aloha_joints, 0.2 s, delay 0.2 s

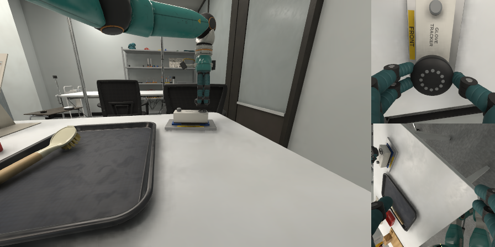R joints 135 115 -99 124 -50 57 -42, 437 -258 963, 23 60 -77, -27 -72 -64, 109, tips 0 -64 145, 12 63 146, -12 62 147. L joints 114 41 -65 47 -96 97 50, 682 174 861, 0 0 -100, 94 33 0, 48, tips 0 33 145, 12 -32 146, -12 -33 147. Torso joints 357. Base. Head 22 17. Camera 178 35 923, 88 36 -30, 38 -93 0
[1.984, 0.718, -1.130, 0.812, -1.676, 1.690, 0.864, 0.38, 0.000, 0.033, 0.145, 0.012, -0.032, 0.146, -0.012, -0.033, 0.147, 2.349, 2.014, -1.719, 2.164, -0.869, 1.002, -0.730, 0.87, 0.000, -0.064, 0.145, 0.012, 0.063, 0.146, -0.012, 0.062, 0.147, 0.357, 0.000, 0.000, 0.000, 0.389, 0.301]

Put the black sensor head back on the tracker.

[1.978, 0.707, -1.133, 0.802, -1.680, 1.679, 0.863, 0.27, 0.000, 0.017, 0.141, 0.012, -0.021, 0.144, -0.012, -0.019, 0.144, 2.349, 2.015, -1.719, 2.164, -0.868, 1.002, -0.730, 0.87, 0.000, -0.064, 0.145, 0.012, 0.063, 0.147, -0.012, 0.062, 0.147, 0.357, 0.000, 0.000, 0.000, 0.392, 0.299]
